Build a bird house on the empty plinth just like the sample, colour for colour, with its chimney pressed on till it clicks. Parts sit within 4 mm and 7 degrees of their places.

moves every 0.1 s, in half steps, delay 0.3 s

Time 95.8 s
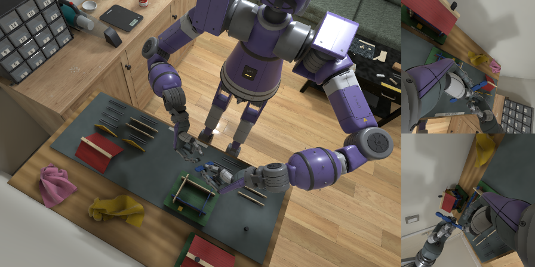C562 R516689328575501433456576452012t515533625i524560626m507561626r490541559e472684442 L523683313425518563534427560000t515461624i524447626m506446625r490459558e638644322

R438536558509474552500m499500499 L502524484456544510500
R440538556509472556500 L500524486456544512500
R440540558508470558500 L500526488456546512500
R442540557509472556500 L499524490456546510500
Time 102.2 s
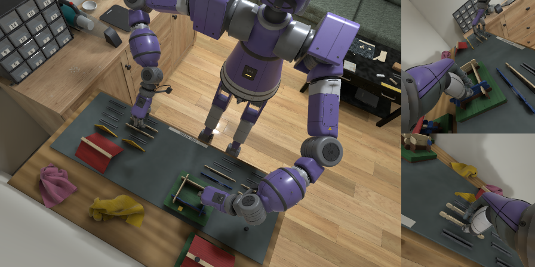C562 R460733384497600493454493412013t515533625i524561626m506561625r490540566e457645469 L530722298490599507590512459000t515461624i523447626m506446625r489457555e613662324

R498516498t500503500i499497500m500498500 L502498500t500501500i500498500m500498500
R498514498t500506500i499494500m500496500 L502496500t500501500i500498500m500498500
R500510500i500494500m500496500 L500490500500498500500t500502500i500497500m500497500
Rt500505500i500494500m500496501 L502478500500496500500t500507500i500491500m500493500r500501503
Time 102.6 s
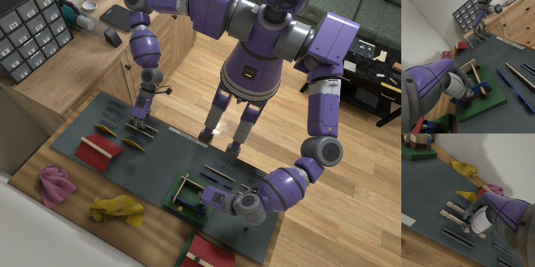C562 R460735384497600493454493412013t515533625i524561626m506561625r490540566e457646469 L530722298490599507590512459002t514463625i523446626m506445625r489457555e613662324

R500502500t500505500i500494500m500496501 L506468499500492500500t501501500i500497500m500499500r501503506
Rt500500499i500499500m500495500 L518464498500482500500t501502499i500496499m500498500r501503506
Rt500504499i499496499m500498499 L531468498498470498500t501500500r500501506
Rt500510497i499494498m500497498r500500499 L542476500499458496500m500498500r500500505
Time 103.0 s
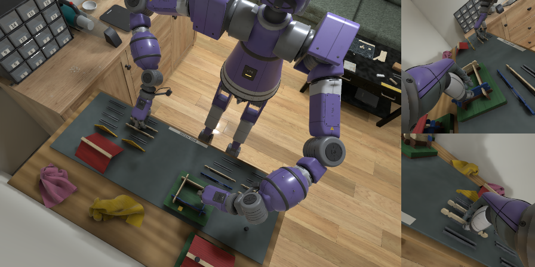C562 R460737384497600493454493412003t515538625i524555626m506557625r490540566e457648469 L530720299490599506591512460009t514465625i523442626m506441625r489457556e614661323

Rt501516495i499495497m500496497r500500497 L551482499501448496500t500501500i501500500e588470508
R502496500t502518494i499494497 L559488500501442496500
R503488496i498494497r500500497 L559490500501440496500
R512480485t502516494i498494497r500500497 L559490500501438496500
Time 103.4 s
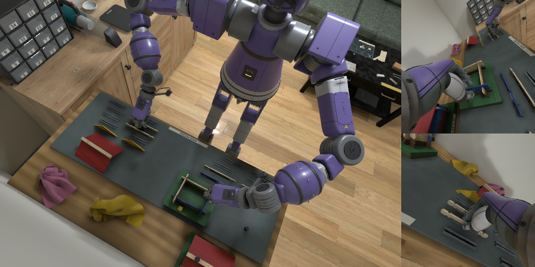C562 R460737383497600493454493412000t515538625i524552626m506554625r490540565e457648469 L537713298491600503598509484014t515467624i523438625m506439625r490460565e627658323

R522472471i498494497 L559492500503438496500
R541468451i499496498m499495498r500500497 L561492498503438496500
R555466433 L559492498503438496500
R568468418502500500500i499496498r500501497 L559492496503438494500
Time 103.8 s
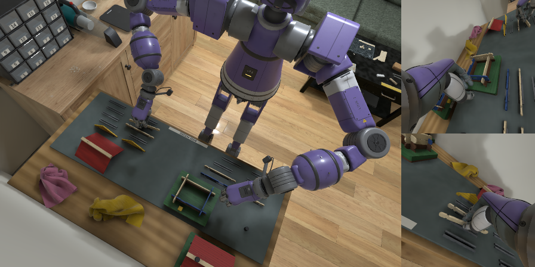C562 R461735382497600493454493412000t514539625i524551626m507554625r490540562e457648468 L548711298493600499597507522014t515468624i524439625m506439625r490459566e644651327

R575470409 L559492496503438494500
R577472405e526588411 L553496497503444496500
R580472404t504516494m500494497r500501499e532580397 L549504498503450496500
R577472405500500500500e537568392 L537512497503462496500
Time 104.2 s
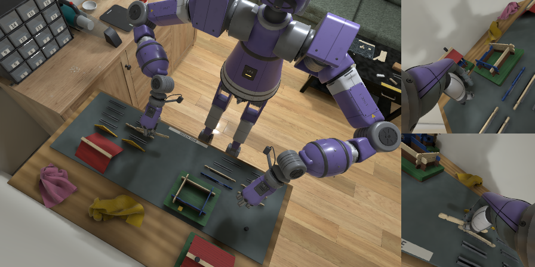C562 R472728369497600494454493412000t514539625i523551626m506555625r490541558e459659462 L561709297497600499578503562014t515468624i524439625m506438625r490459566e654650332

R579474406 L525518497502474498500
R580472404r500501499 L512516500500486500500
R577472405 L504512501500494500500
R577472405500500500500e556518384 L500508500
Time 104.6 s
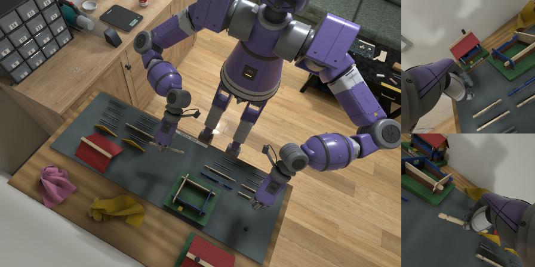C562 R488722349497600494454494412000t514539625i523551626m506555625r490542557e465676441 L571710297499600500551501586014t515468624i524439625m506438625r490459566e658650335

R575474407e559506389
R573478411e562498399
R563486424e557494419
R548498442
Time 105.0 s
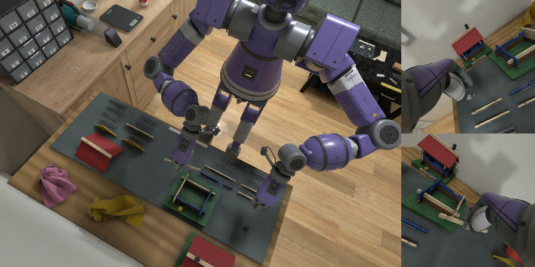C562 R507716327497600495454494412000t514539625i523551626m507555625r490543556e477684416 L573712297499600500545500589014t515468624i524439625m506438625r490459566e658652335

R534508460500500498500t505516495
R519512478
R507510491
R500508498
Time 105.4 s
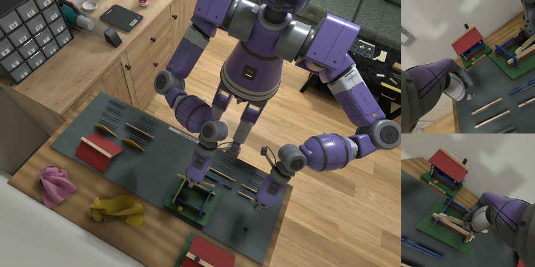C562 R519714312497600495454495412000t514539625i523551626m507555625r490543556e489683398 L573712297499600500545500589014t515468624i524439625m506438625r490459566e658652335

hold
hold
hold
hold
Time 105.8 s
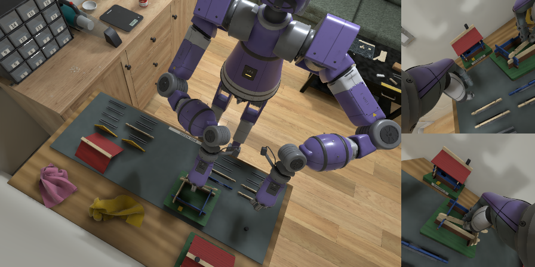C562 R521716310498600495454495412000t514538625i523551626m507555625r490543556e492683396 L573712297499600500545500589014t515468624i524439625m506438625r490459566e658652335

R500500502498504500500
R500502502498510500500
R502504502500516500500t505517494i499497498
R502504502500522500500
R504504503500522500500
R502504500500516502500
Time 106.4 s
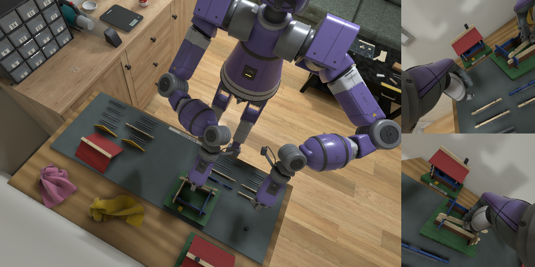C562 R521716310498600494449494414000t514538625i523551626m507555625r490543556e492684396 L573712297499600500545500589014t515468624i524439625m506438625r490459566e658652335

R500506500500510502500
R500510500
R500512500500502500500
R500512500
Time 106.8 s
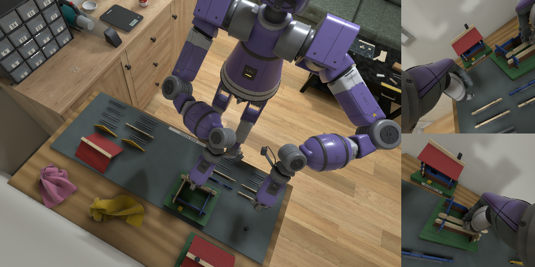C562 R521717310497600495438494421000t514539625i523551626m507555625r490543556e496685395 L573712297499600500545500589014t515468624i524439625m506438625r490459566e658652335

R500512500
R502510500
R502508500
hold
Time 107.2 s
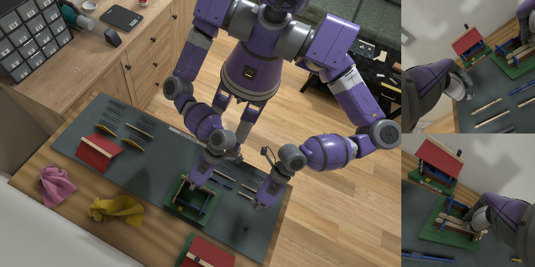C562 R521719310497600495437494423000t514539625i523551626m507555625r490543556e497686395 L573712297499600500545500589014t515468624i524439625m506438625r490459566e658652335

R500500500
Rt506517494m499495498
hold
hold
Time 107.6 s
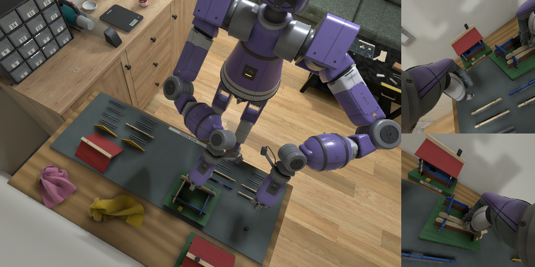C562 R521720310496600494437493423000t514539625i523551626m507555625r490543556e498686395 L573712297499600500545500589014t515468624i524439625m506438625r490459566e658652335

hold
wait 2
R500498500
hold
R500496500498498502500
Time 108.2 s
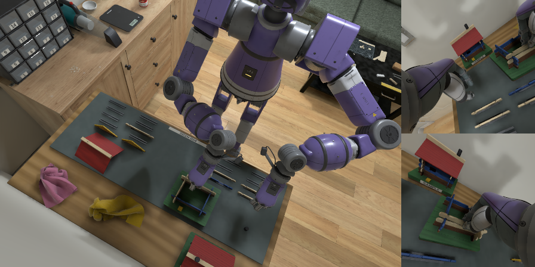C562 R521720310497600495437494422000t515539625i523551626m506555625r490543556e498686395 L573712297499600500545500589014t515468624i524439625m506438625r490459566e658652335

hold
R502498502500498502500
R502502502500498500500
R502504500500498500500
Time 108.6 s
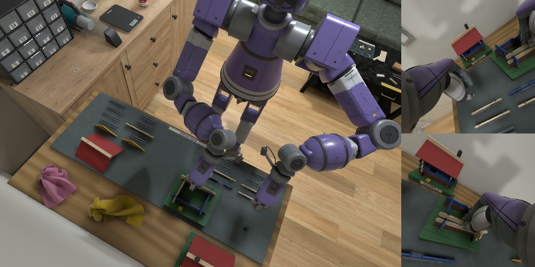C562 R521719310496600494438493422000t515539625i523551626m506555625r490543556e497686395 L573712297499600500545500589014t515468624i524439625m506438625r490459566e658652335

R500508500
R500508500
R500508500
hold
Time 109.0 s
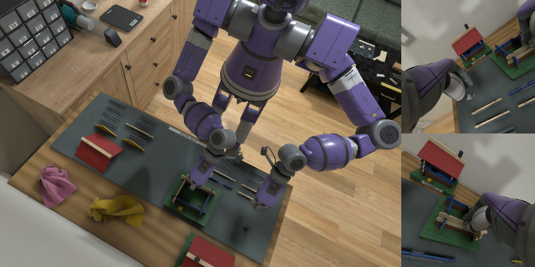C562 R521719311496600494439493421000t515539625i523551626m506555625r490543556e497686396 L573712297499600500545500589014t515468624i524439625m506438625r490459566e658652335

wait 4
Rt504512496i500499499m500497498
R500502500t501503499i500499500m500499500
R500500500t500499500i500501500m500501500
Rt500499500i500502500m500501500
R500494500t500498500m500502500
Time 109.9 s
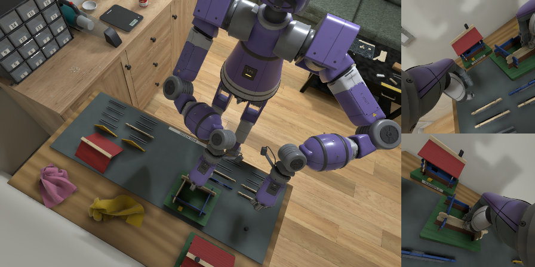C562 R521720311496600494439492421000t515539625i523551626m506555625r490543556e497687396 L573712297499600500545500589014t515468624i524439625m506438625r490459566e658652335

R500488502t501498500i500504501m500503500
R495478505t501495499i501512500m500507500r500499502
R487470510500498500500t501500499i500509499m500501500r500498504 L498500502
R469466524502496498500t500497499i500510499m500504500r500498506 L491504507498500502500t500495499i499502499m500502499r500500499
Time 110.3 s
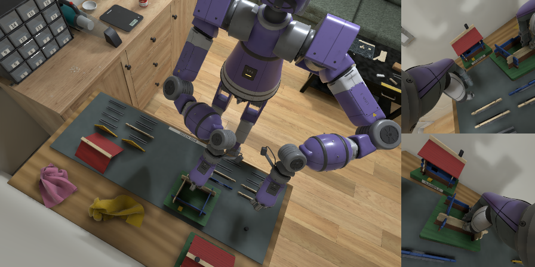C562 R521720311496600494439493421003t514536625i523551626m506556625r490543556e497687396 L573712297499600500545500589014t515468624i524439625m506438625r490459566e658652335

R449466537502494498500t500499500i500504500m500501500r500499506 L478510517496500501500t500501500i499500500m500499500r500500501
R426476553502492498500m500501500r500499505e430490553 L460518531494500503500t500497500i500501500m500502500r500501500
R410484567504492499500i500499500r500500504e417486574 L443524545491500505500t501494498i500503499m500503499r500500498
R403490574504490499500e418482588 L428532557487500506500t501489497i499505499m500506498r500500497
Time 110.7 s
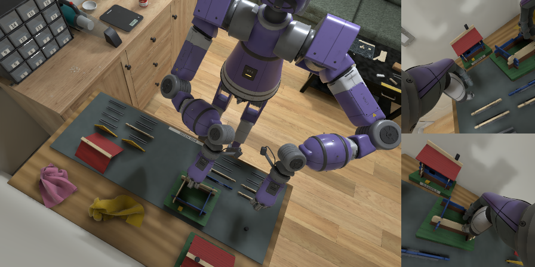C562 R518714313496600494440493420012t515533624i523560625m506561625r490541560e494686397 L572713297499600499545501589013t515467624i524439625m506439625r490459566e657652335

R399490575504490499500e422474596 L417536565485500508500t500503501i500499501m500499501r500500501
R401492573504490497500e430466600 L414536567485500508500t499507502
R402492571504490497500e436458600 L417536565485500508500
R406498568504490499500e444452597 L421542564485500506500
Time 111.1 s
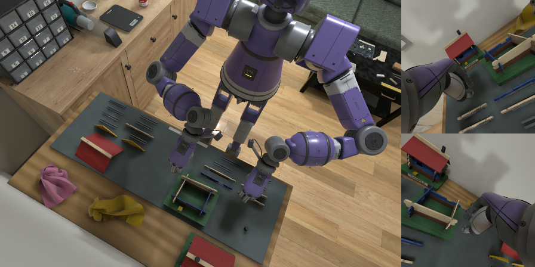C562 R501710326497600496445495417015t515532624i523562626m506562625r490540565e478683412 L561717305496600493545508589003t516460622i523443624m506442624r490460564e650661334

R419502560504492499500e456454585 L432542553487500506500i500499500
R439508546502494498500e471462567 L448538541489500505500
R460516531502496498500 L466536528494500503500
R478516515 L482526514
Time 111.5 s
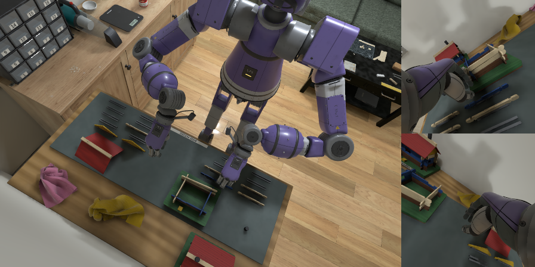C562 R480709342499600499451498413015t515532624i523562626m506562625r490541566e464675433 L543725319490598482544520587012t515467624i524440626m506440626r490460566e634676336

R491514505 L494518503
R498510502
hold
hold
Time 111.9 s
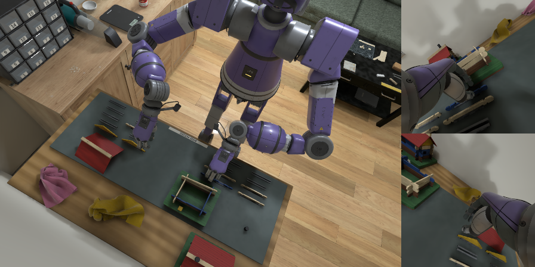C562 R471711349500600500454500411015t515532624i523562626m506562625r490541566e460669443 L535732325488597477544526586013t515467624i524439626m506440626r490460566e625683341

hold
hold
R506496499497502494500t500499500i500501500m500501500 L502504500
R512492498494508487500 L500508500
R518488498491514475500 L500514500
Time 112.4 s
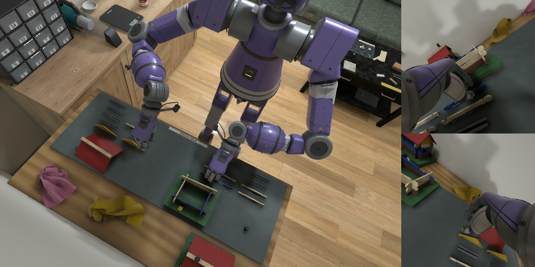C562 R470712349500600500454500411015t515532624i523562626m506562625r490541566e460669444 L534734325488597477544526586013t515467624i524439626m506440626r490460566e625684341

R529486498487518464500 L500516498t500498500i500504500m500503500
R537482497484524455500 L500514498t500495500i500506500m500506500
R543478496481528447500 L498510498i500506500
R545478494479530445500 Lt500496500i500506499m500506499
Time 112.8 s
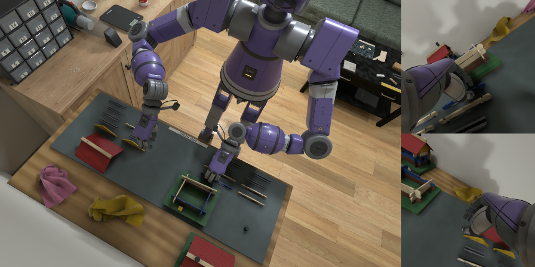C562 R473711349510599496449501414016t515531624i523563626m506562625r490541566e461669445 L535735325488597477544526586013t515467624i524439626m506440626r490460566e625684341

R545480494479530445500 Lt500496500i500505499m500505499
R547482496479530445500 Lt500498499i500502499m500501499
R549482497479530445500 Lt501493497i499503498m500503498r500500498
R551482497477530444500e538534533 Lt501488496i498505498m499505497r500500497
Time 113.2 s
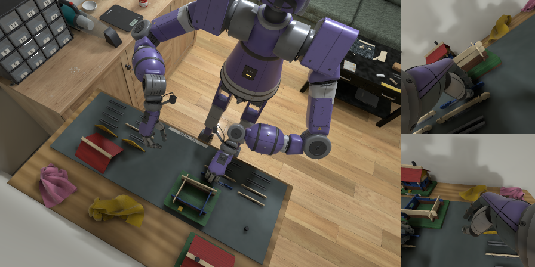C562 R484705347545586475434513426017t515531624i523563626m506563625r490541566e463671450 L534737325488597477544526586002t515463625i524446626m506446626r490460566e625685342

R551482495477532442500 Lt502488496i498506498r500500497
R551482495479532443500 L502494502r500500497
R553484493479530445500 L502486502m500506497r500500497
R556486489480526451500 L501474504504500501500r500500497e504486488
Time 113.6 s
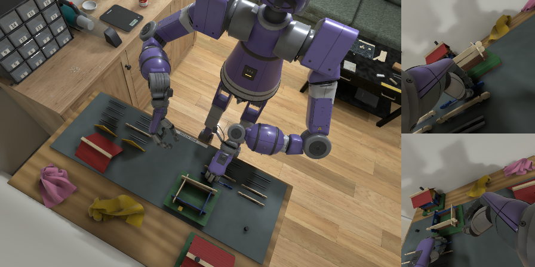C562 R495700345566557451428531438017t515531624i523563626m506563625r490541566e469678457 L534737325488597477544526586000t515461624i523446625m506446625r490460564e625685342

R557490481484524457500 L503460504509500505500r500500497
R552494473488518468500 L502450500518500513500
R546498470493512477500 L501446496530498518500t501489496r500499497
R536498471496506487500 L495442489541498526500
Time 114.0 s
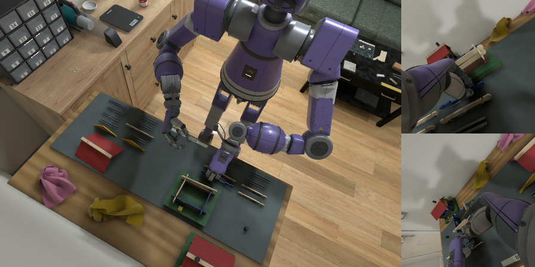C562 R505696343570525433431548446017t515531624i523563626m506563625r490541566e485690462 L535734325487597478544525586000t515461624i523447625m506447625r490460560e625684341

R523502477 L494446487548498531500
R512502487 L494450483554496534500r500499499e543458482
L492450483554496534500e541458483
L492452483554498534500e536462489
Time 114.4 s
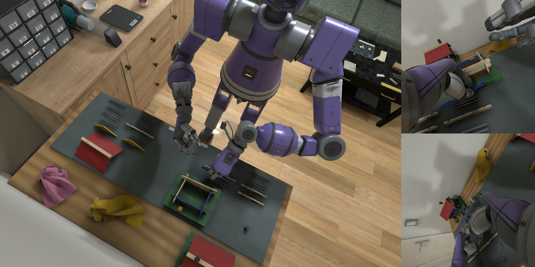C562 R515694336566508425435557449017t515531624i523563626m506563625r490541566e500699457 L534722325472596502540510591000t515461624i523447625m507447625r490459557e632678338

L492452483556498536500r500499499e531468492
L492454485556496536500e525474493
L492454485556496536500
L490454485554496536500
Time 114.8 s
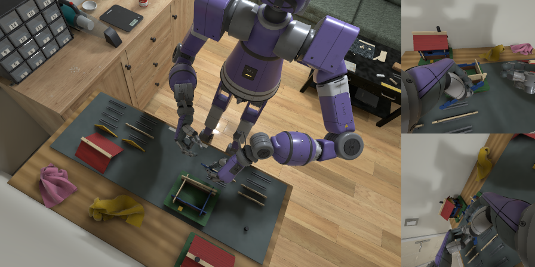C562 R516694335566508425435557449017t515531624i523563626m506563625r490541566e502700456 L531711323450579536539483591000t515461624i523447625m507447625r490458556e640670335

L490456485554496534500
L487458488554496534500
L485462494550498533500
L482468502543498528500
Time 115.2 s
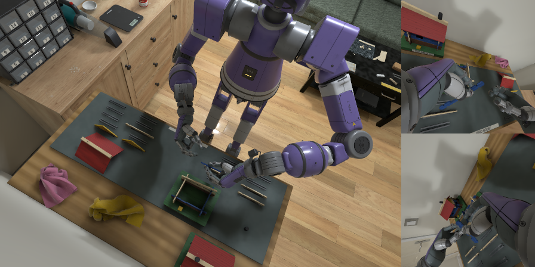C562 R516695335566508425435557449017t515531624i523563626m506563625r490541566e502700456 L529700321433544559544459580000t515461624i523447625m507447625r490457555e644666334

L481476508532498520500
L480484511520498513500
L484492512509500505500
L491498509504500503500
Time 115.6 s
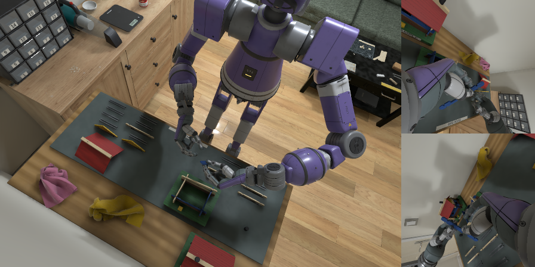C562 R516695335566508425435557449017t515531624i523563626m506563625r490541566e502700456 L525691320426507567553445565000t515461624i523447625m507447625r490457555e643670335

hold
hold
hold
hold
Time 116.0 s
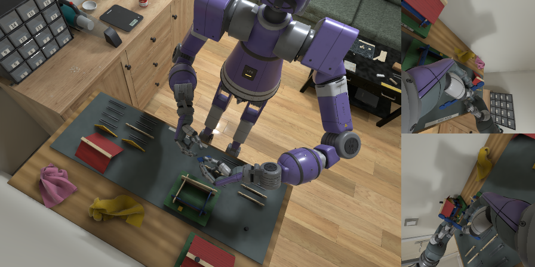C562 R516695335566508425435557449017t515531624i523563626m506563625r490541566e502700456 L522689322426500567555443561000t515461624i523447625m507447625r490457555e640673336

R504500497
R509502493500502500500
R514502486498504498500
R517502482
R519502480
R517502482t500503500i500496500m500497500
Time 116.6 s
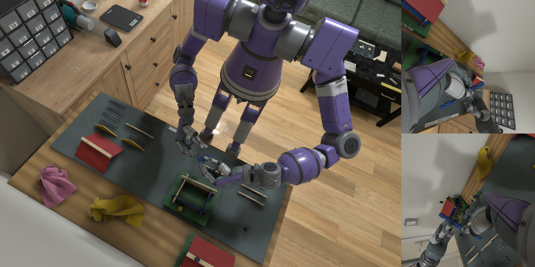C562 R517695334566508425435557449017t515531624i523563626m506563625r490541566e503701455 L522689322426500567555443561000t515461624i523447625m507447625r490457555e640673337

R512502485t500506500i500494500m500495500
R507502491i500494500m500495500
R505500495t500505500i500494500m500495500
R502500498t500505500i500494500m500495500
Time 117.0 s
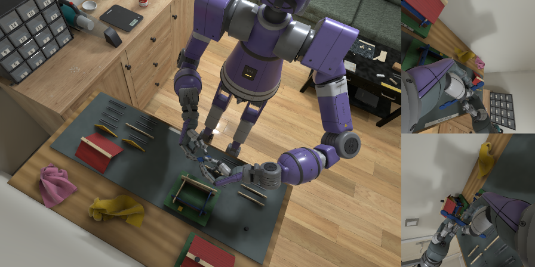C562 R521695331565507424435557450015t515531624i523562626m506562625r490541566e508703451 L522689322426500567555443561000t515461624i523447625m507447625r490457555e640673337

Rt500505500i500494500m500494500
Rt500502499i500497499m500499499
Rt501507497i499496498m500498498r500500499
Rt501513495i498494497m500496497r500500497 Lt501491497i499504498m499504498
